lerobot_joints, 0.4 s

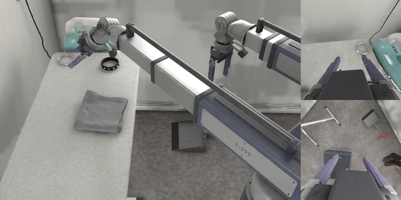R joints 4 18 51 0 -90 -4, 518 -203 897, 0 0 -100, 0 -100 0, 80. L joints -5 167 159 -25 -53 55, 924 166 963, 64 27 -72, 58 -79 21, 70. Torso joints 646. Camera -88 698 1760, 54 -49 -68, -68 -73 -1
{"right_j1.pos": 4.0, "right_j2.pos": 18.3, "right_j3.pos": 50.8, "right_j4.pos": 0.0, "right_j5.pos": -90.0, "right_j6.pos": -4.0, "right_grip.pos": 100, "left_j1.pos": -5.4, "left_j2.pos": 166.8, "left_j3.pos": 158.8, "left_j4.pos": -24.5, "left_j5.pos": -52.6, "left_j6.pos": 54.9, "left_grip.pos": 88, "t1.pos": 646.0}

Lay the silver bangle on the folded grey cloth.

{"right_j1.pos": 4.0, "right_j2.pos": 18.2, "right_j3.pos": 50.7, "right_j4.pos": 0.0, "right_j5.pos": -90.0, "right_j6.pos": -4.0, "right_grip.pos": 100, "left_j1.pos": -1.7, "left_j2.pos": 212.9, "left_j3.pos": 205.0, "left_j4.pos": -8.7, "left_j5.pos": -56.3, "left_j6.pos": 44.7, "left_grip.pos": 88, "t1.pos": 646.0}
